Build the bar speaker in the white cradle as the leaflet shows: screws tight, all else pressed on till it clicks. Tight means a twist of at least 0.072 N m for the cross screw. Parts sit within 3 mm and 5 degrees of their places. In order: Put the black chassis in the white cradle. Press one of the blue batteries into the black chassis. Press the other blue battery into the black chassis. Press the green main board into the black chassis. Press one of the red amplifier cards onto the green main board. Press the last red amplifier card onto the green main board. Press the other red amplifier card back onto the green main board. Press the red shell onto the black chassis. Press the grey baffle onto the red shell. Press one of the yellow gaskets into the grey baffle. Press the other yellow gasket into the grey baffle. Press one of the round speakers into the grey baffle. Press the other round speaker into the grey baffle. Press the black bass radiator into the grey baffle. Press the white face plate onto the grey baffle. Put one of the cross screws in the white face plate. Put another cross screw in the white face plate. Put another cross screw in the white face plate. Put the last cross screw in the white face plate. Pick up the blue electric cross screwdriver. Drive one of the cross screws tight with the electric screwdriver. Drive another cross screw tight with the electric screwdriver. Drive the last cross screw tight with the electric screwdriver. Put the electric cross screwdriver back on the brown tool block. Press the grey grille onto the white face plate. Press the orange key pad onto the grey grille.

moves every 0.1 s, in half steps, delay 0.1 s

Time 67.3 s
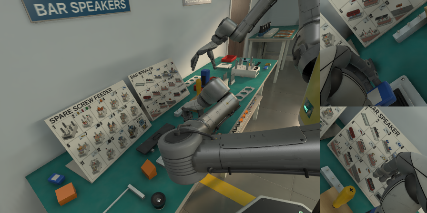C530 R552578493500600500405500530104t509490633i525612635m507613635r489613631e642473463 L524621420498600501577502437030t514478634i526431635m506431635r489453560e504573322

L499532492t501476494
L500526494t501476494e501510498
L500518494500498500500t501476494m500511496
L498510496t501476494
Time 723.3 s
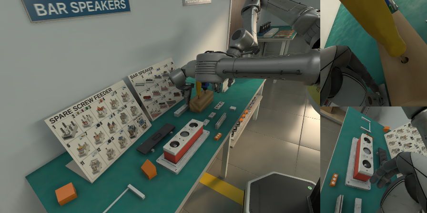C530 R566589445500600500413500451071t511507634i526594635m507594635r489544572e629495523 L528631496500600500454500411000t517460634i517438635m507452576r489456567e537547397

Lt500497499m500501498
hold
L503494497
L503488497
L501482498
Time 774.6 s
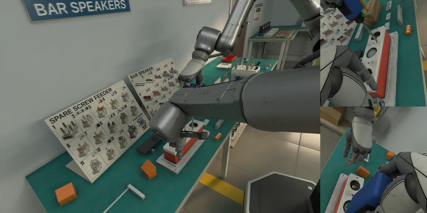C530 R521579406500600500421500439035t514524634i526576635m507577635r489547560e601469447 L503610363500600501487501401007t516466635i517433635m507453580r489457571e546518281

Rt504540486
Rt504540486
Rt504540485
Rt504540485
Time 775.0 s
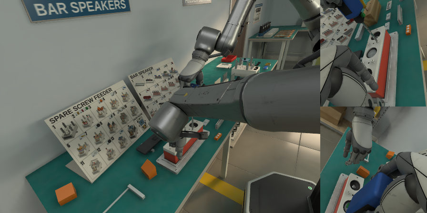C530 R521579406500600500421500439036t514524634i526575635m507577635r489547560e601469447 L503610363500600500487501401007t516466635i517433635m507453580r489457571e546518281

Rt504540485
Rt504540486
Rt504540486
Rt504540486
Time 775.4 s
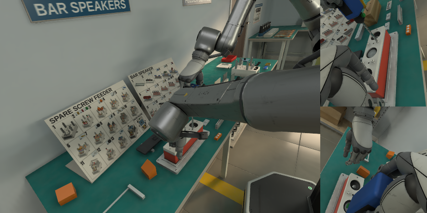C530 R521579406500600501421500439036t514524634i526576635m507577635r489547560e601469447 L503610363500600501487501401007t516466635i517433635m507453580r489457571e546518281

Rt504540486
Rt504540485
R503518503t504540485
R504520501t504540485
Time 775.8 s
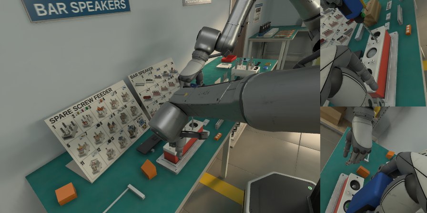C530 R521579406499600500421500439035t514524634i526575635m507577635r489547560e601469447 L503610363500600500487501401007t516466635i517433635m507453580r489457571e546518281

R504522501t504540486e489510477
R503524503t504540486
R503526503t504540486
R503526503t504540485
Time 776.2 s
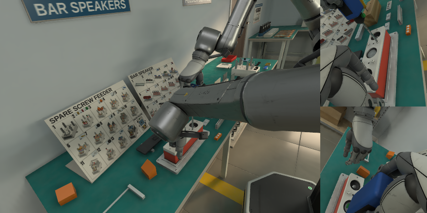C530 R521579406499600501421500439035t514524634i526575635m507577635r489547560e600469446 L503610363500600501487501401007t516466635i517433635m507453580r489457571e546517282

Rt504540485
Rt504540486
Rt504540486
Rt504540486
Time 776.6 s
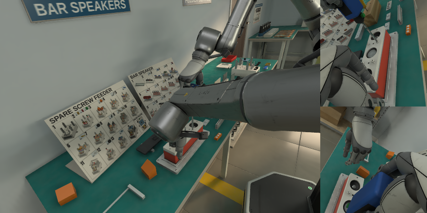C530 R521579406499600501421500439035t514524634i526575635m507577635r489547560e600469446 L503610363500600501487501401007t516466635i517433635m507453580r489457571e546517282

Rt504540485
Rt504540485
Rt504540485
Rt504540486
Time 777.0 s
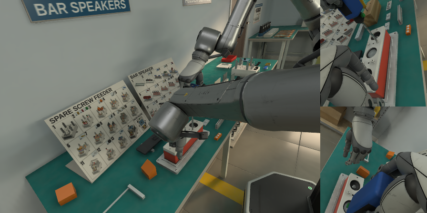C530 R521579406499600500421500439035t514524633i526575635m507577635r489547560e600469446 L503610363500600500487500401007t516466635i517433635m507453580r489457571e546517282

Rt504540486
Rt504540486
Rt504540485
Rt504540485
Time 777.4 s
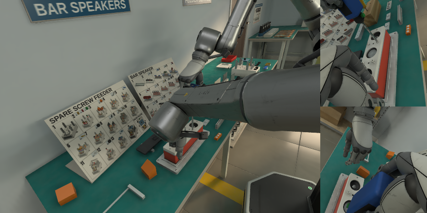C530 R521579406499600501421500439035t514524634i526575635m507577635r489547560e600469445 L503610363500600501487501401007t516466635i517433635m507453580r489457571e546517282

R503526503t504540486
R504528501t504540486
R504530501t504540486
R503530503t504540485
